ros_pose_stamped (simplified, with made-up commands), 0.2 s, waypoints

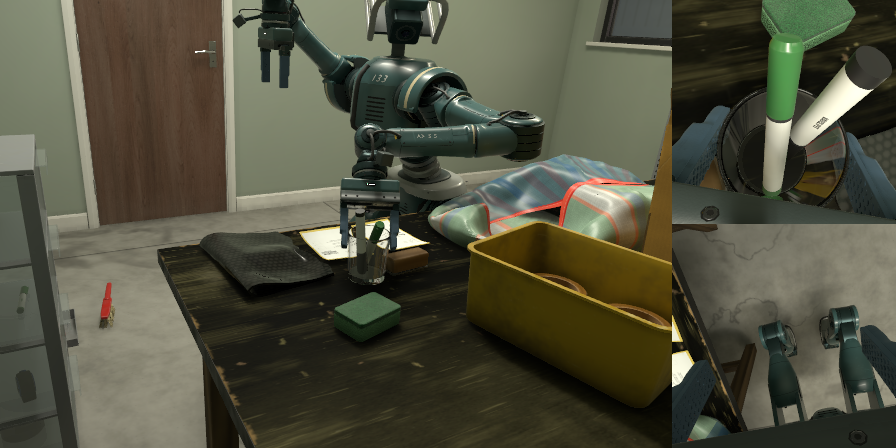R 414 41 314, 0 0 -100, 0 -100 0, 110. L 417 529 76, 31 59 -75, 89 -46 0, 79. Camera 905 1284 450, -45 -82 -36, -88 46 5
right_pose: {position: {x: 0.4143, y: 0.0412, z: 0.3141}, orientation: {x: 1.000, y: 0.000, z: 0.000, w: 0.000}}
right_gripper: {position: 0.1100}
left_pose: {position: {x: 0.4168, y: 0.5286, z: 0.0756}, orientation: {x: -0.798, y: -0.487, z: -0.304, w: 0.185}}
left_gripper: {position: 0.0795}

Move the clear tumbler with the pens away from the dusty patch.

right_pose: {position: {x: 0.4145, y: 0.0411, z: 0.3141}, orientation: {x: 1.000, y: 0.000, z: 0.000, w: 0.000}}
left_gripper: {position: 0.0734}
